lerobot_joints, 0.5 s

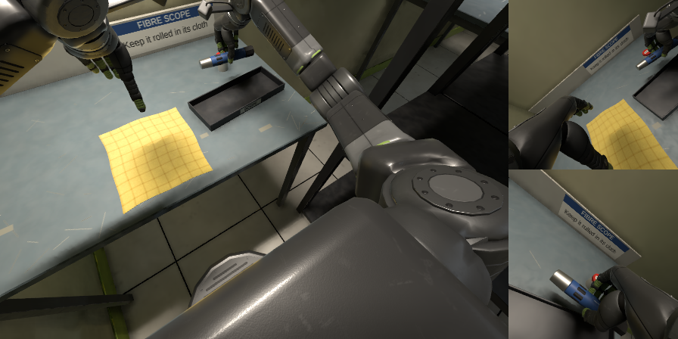R joints 68 35 -35 70 43 -79 15, 663 -325 938, 0 0 -100, 100 0 0, 24, tips 15 24 124, 21 64 125, 4 63 125, -13 62 122, -28 60 109. L joints 93 11 -68 97 53 -105 74, 502 -31 1044, 0 0 -100, -100 0 0, 96, tips 15 12 123, 21 -106 124, 4 -106 125, -13 -107 122, -28 -104 102. Torso joints 251. Base. Camera 86 -42 1323, 40 -30 -86, -54 -84 4
{"right_j1.pos": 67.6, "right_j2.pos": 34.6, "right_j3.pos": -35.3, "right_j4.pos": 70.1, "right_j5.pos": 43.0, "right_j6.pos": -79.0, "right_j7.pos": 15.0, "right_grip.pos": 25, "right_thumb_x.pos": 15.3, "right_thumb_y.pos": 24.4, "right_thumb_z.pos": 124.3, "right_index_x.pos": 20.5, "right_index_y.pos": 64.0, "right_index_z.pos": 125.2, "right_middle_x.pos": 4.1, "right_middle_y.pos": 63.1, "right_middle_z.pos": 125.3, "right_ring_x.pos": -12.7, "right_ring_y.pos": 61.9, "right_ring_z.pos": 121.7, "right_little_x.pos": -28.1, "right_little_y.pos": 59.8, "right_little_z.pos": 109.4, "left_j1.pos": 93.2, "left_j2.pos": 10.7, "left_j3.pos": -68.4, "left_j4.pos": 96.5, "left_j5.pos": 53.0, "left_j6.pos": -104.6, "left_j7.pos": 73.6, "left_grip.pos": 100, "left_thumb_x.pos": 15.0, "left_thumb_y.pos": 12.0, "left_thumb_z.pos": 123.1, "left_index_x.pos": 21.1, "left_index_y.pos": -105.6, "left_index_z.pos": 124.2, "left_middle_x.pos": 4.0, "left_middle_y.pos": -106.2, "left_middle_z.pos": 125.3, "left_ring_x.pos": -12.6, "left_ring_y.pos": -106.9, "left_ring_z.pos": 121.5, "left_little_x.pos": -28.1, "left_little_y.pos": -104.4, "left_little_z.pos": 102.2, "t1.pos": 250.7, "forward.pos": 0.0, "left.pos": 0.0, "turn_left.pos": 0.0}

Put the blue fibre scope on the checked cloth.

{"right_j1.pos": 67.6, "right_j2.pos": 34.7, "right_j3.pos": -35.2, "right_j4.pos": 70.4, "right_j5.pos": 43.0, "right_j6.pos": -79.2, "right_j7.pos": 15.1, "right_grip.pos": 10, "right_thumb_x.pos": 13.1, "right_thumb_y.pos": 45.5, "right_thumb_z.pos": 118.3, "right_index_x.pos": 20.2, "right_index_y.pos": 53.3, "right_index_z.pos": 122.0, "right_middle_x.pos": 4.5, "right_middle_y.pos": 55.6, "right_middle_z.pos": 122.4, "right_ring_x.pos": -11.8, "right_ring_y.pos": 57.9, "right_ring_z.pos": 121.0, "right_little_x.pos": -28.0, "right_little_y.pos": 59.7, "right_little_z.pos": 109.4, "left_j1.pos": 93.2, "left_j2.pos": 10.7, "left_j3.pos": -68.4, "left_j4.pos": 96.7, "left_j5.pos": 53.0, "left_j6.pos": -104.7, "left_j7.pos": 73.8, "left_grip.pos": 100, "left_thumb_x.pos": 15.0, "left_thumb_y.pos": 12.0, "left_thumb_z.pos": 123.1, "left_index_x.pos": 21.1, "left_index_y.pos": -105.6, "left_index_z.pos": 124.2, "left_middle_x.pos": 4.0, "left_middle_y.pos": -106.2, "left_middle_z.pos": 125.3, "left_ring_x.pos": -12.6, "left_ring_y.pos": -106.9, "left_ring_z.pos": 121.5, "left_little_x.pos": -28.1, "left_little_y.pos": -104.4, "left_little_z.pos": 102.2, "t1.pos": 250.7, "forward.pos": -19.1, "left.pos": -9.0, "turn_left.pos": -0.2}
